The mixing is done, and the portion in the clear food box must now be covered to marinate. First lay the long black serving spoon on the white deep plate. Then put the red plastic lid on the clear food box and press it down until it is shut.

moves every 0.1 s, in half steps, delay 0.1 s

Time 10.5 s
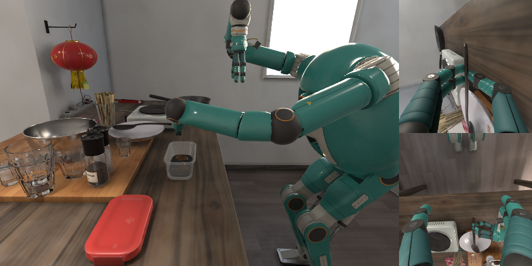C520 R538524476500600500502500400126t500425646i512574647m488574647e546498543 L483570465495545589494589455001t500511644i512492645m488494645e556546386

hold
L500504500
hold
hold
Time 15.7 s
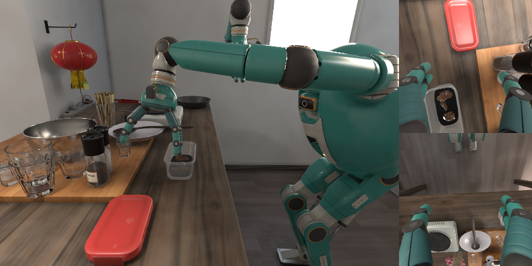C520 R538524476500600500502500400126t500425646i512574647m488574647e546498543 L472557376482591462403491523126t500572645i512428646m488429647e554510377

L475548414483512495500
L480540433494504500500
L484530455
L492516477
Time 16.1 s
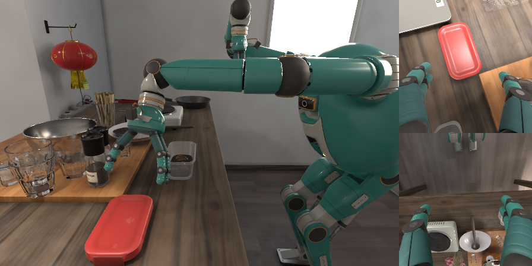C520 R538524476500600500502500400126t500425646i512574647m488574647e546498543 L467566358482587453406498533126t500572645i512428646m488429647e552515381

hold
hold
L497518490500500500500
L494538483
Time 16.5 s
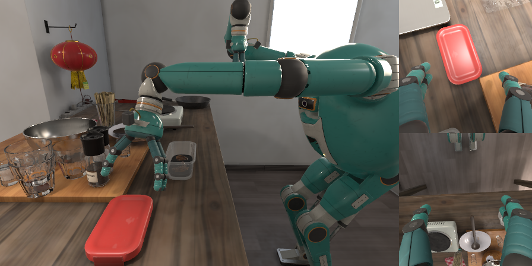C520 R538524476500600500502500400126t500425646i512574647m488574647e546498543 L466568357482586453406498533126t500572645i512428646m488429647e552516382

L492554482
L495556485
L498548488
L499534491
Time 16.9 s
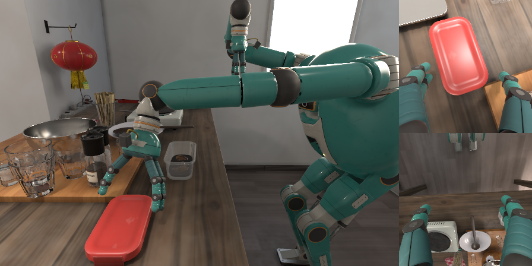C520 R538524476500600500502500400126t500425646i512574647m488574647e546498543 L465579354482587453406498533126t500572645i512428646m488429647e551521385

L499518497
L500506500
hold
L501500498
